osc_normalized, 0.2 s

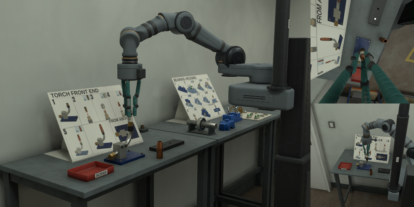R 444 448 1035, 0 0 -100, -54 -84 0, 22. Base. Camera -574 1620 1306, 60 -79 -15, -80 -61 0

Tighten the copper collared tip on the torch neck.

[0.000, 0.000, 0.000, -0.004, -0.003, 0.675, 0.65, 0.000, 0.000, 0.000]
